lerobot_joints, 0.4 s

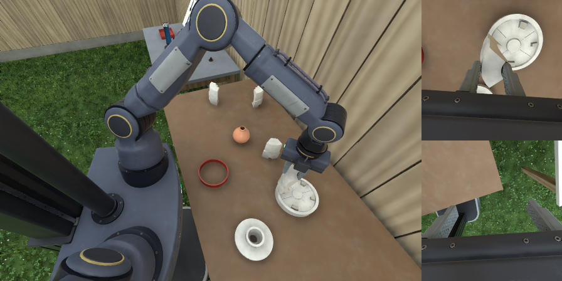R joints 19 8 -6 98 -19 66 -19, 375 -425 255, 0 0 -100, 0 -100 0, 110. L joints -16 50 5 79 -26 62 93, 536 54 154, 0 0 -100, 85 -53 0, 35. Torso joints 585. Base. Camera 265 -208 681, 4 61 -79, 100 -8 -2
{"right_j1.pos": 19.3, "right_j2.pos": 7.8, "right_j3.pos": -6.4, "right_j4.pos": 98.4, "right_j5.pos": -18.8, "right_j6.pos": 66.1, "right_j7.pos": -19.1, "right_grip.pos": 100, "left_j1.pos": -16.0, "left_j2.pos": 49.7, "left_j3.pos": 5.4, "left_j4.pos": 78.6, "left_j5.pos": -26.3, "left_j6.pos": 61.8, "left_j7.pos": 92.7, "left_grip.pos": 31, "t1.pos": 585.2, "forward.pos": 0.0, "left.pos": 0.0, "turn_left.pos": 0.0}

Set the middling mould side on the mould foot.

{"right_j1.pos": 19.3, "right_j2.pos": 7.7, "right_j3.pos": -6.4, "right_j4.pos": 98.4, "right_j5.pos": -18.8, "right_j6.pos": 66.1, "right_j7.pos": -19.1, "right_grip.pos": 100, "left_j1.pos": -15.6, "left_j2.pos": 53.8, "left_j3.pos": 4.9, "left_j4.pos": 74.6, "left_j5.pos": -26.5, "left_j6.pos": 61.2, "left_j7.pos": 91.9, "left_grip.pos": 26, "t1.pos": 585.3, "forward.pos": 0.2, "left.pos": 0.0, "turn_left.pos": 0.0}
